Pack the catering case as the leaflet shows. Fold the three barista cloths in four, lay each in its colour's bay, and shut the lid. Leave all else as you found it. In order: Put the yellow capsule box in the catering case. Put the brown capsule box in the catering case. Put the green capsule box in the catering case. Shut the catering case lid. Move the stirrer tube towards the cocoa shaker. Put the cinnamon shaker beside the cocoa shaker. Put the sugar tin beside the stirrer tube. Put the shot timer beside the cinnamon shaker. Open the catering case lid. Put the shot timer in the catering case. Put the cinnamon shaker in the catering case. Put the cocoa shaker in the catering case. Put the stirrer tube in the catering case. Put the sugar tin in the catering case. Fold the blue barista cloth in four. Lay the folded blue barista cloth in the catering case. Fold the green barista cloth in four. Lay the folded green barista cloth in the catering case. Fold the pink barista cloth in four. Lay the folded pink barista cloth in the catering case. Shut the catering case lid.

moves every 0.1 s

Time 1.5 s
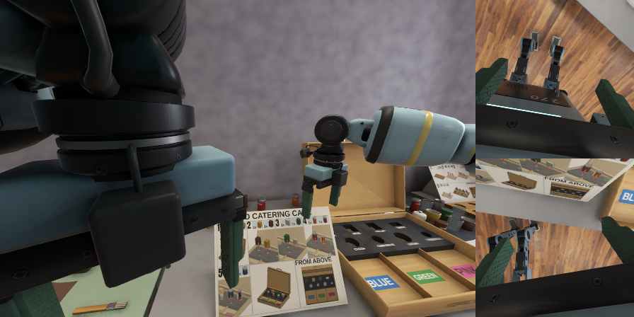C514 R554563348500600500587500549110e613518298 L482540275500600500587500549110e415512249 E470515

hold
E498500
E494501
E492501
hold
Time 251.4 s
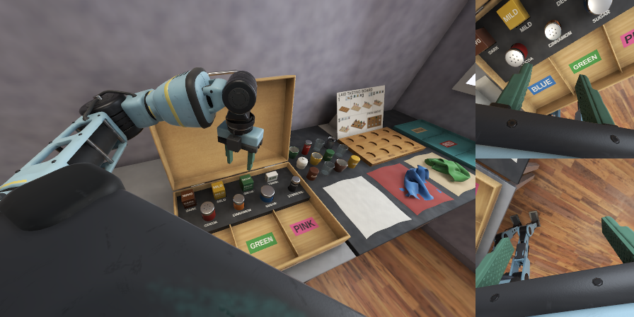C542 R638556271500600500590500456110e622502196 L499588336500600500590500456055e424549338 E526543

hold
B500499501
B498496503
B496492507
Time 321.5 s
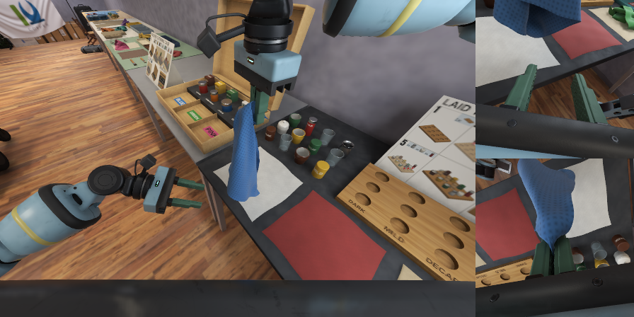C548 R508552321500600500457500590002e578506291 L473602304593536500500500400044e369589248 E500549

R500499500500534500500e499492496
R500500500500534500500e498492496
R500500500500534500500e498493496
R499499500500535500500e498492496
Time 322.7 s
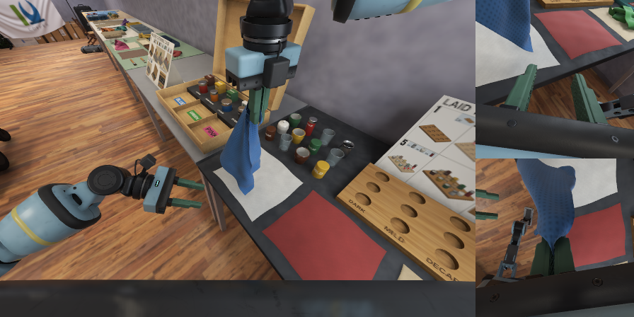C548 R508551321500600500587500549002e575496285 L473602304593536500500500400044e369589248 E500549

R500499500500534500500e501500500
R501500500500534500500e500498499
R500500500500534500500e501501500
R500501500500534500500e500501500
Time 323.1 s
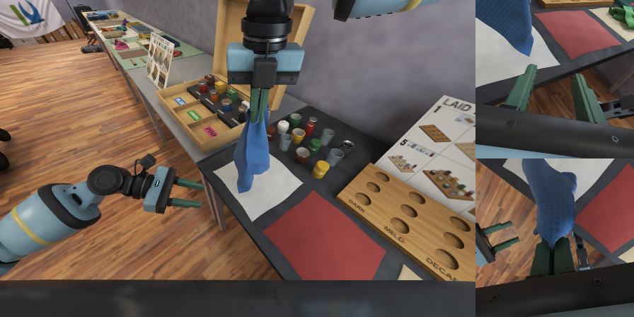C548 R508551321500600500600500492002e576496285 L473601304593536500500500400044e369589248 E500549

R500500501500535500500e501501501
R500499500500534500500e501501501
R501500500500527500500e501500500
R500500500500519500500
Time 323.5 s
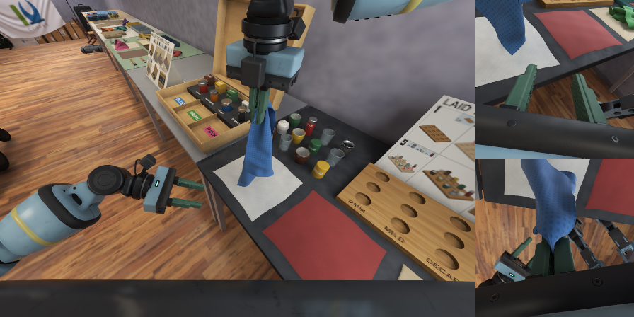C548 R508551321500600499584500447002e576496285 L473602304593536500500500400044e369589248 E500549

R500499500500510500500
R500501500500504500500
hold
R500500500
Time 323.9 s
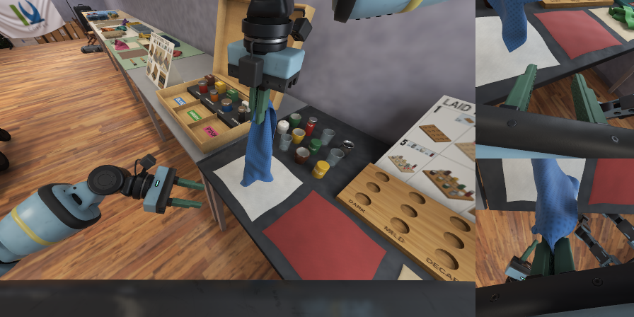C548 R508551321500600499579500438002e576496285 L473602304593536500500500400044e369589248 E500549

hold
hold
hold
hold
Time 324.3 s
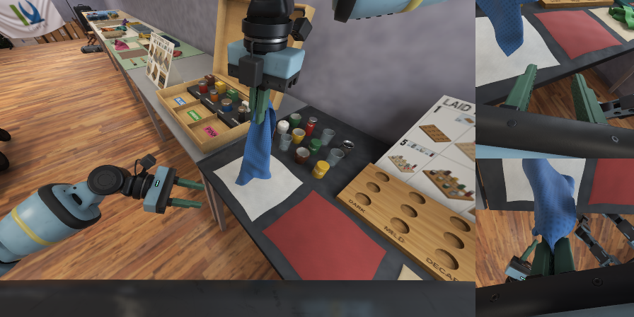C548 R508551321500600499579500439002e576496285 L473602304593536500500500400044e369589248 E500549

hold
hold
hold
hold
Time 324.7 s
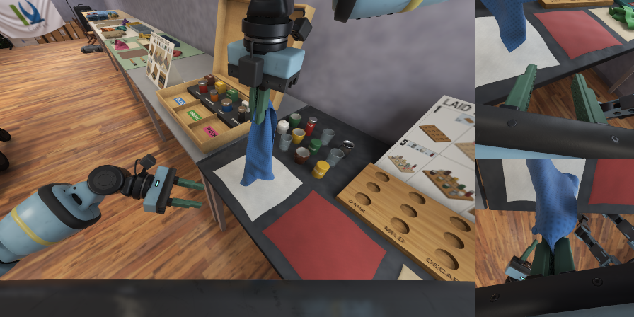C548 R508551321500600499579500439002e576496285 L473602304593536500500500400044e369589248 E500549

hold
hold
hold
hold
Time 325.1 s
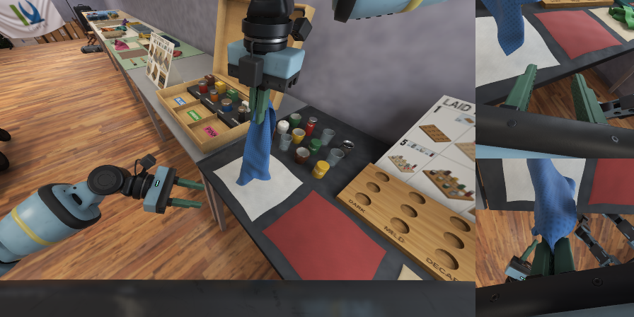C548 R508551321500600499579500439002e576496285 L473602304593536500500500400044e369589248 E500549

hold
hold
hold
hold
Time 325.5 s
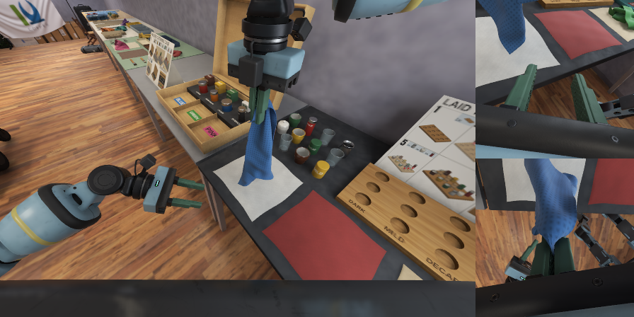C548 R508551321500600499579500439002e576496285 L473602304593536500500500400044e369589248 E500549

hold
hold
hold
hold
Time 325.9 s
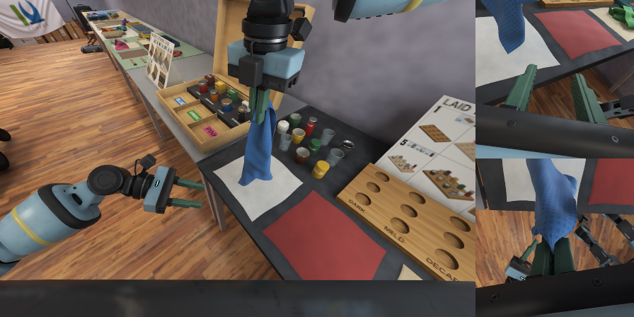C548 R508551321500600499579500439002e576496285 L473602304593536500500500400044e369589248 E500549

hold
hold
hold
hold
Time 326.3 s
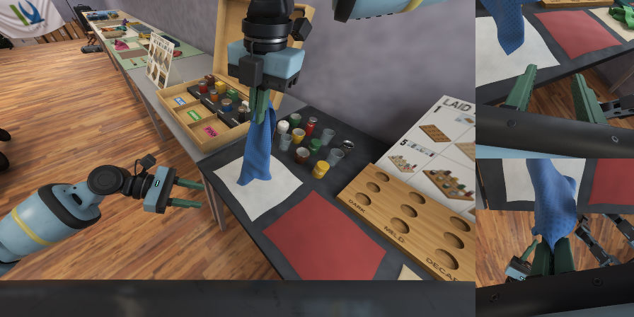C548 R508551321500600499579500439002e576496285 L473602304593536500500500400044e369589248 E500549

hold
hold
hold
hold
R500501500
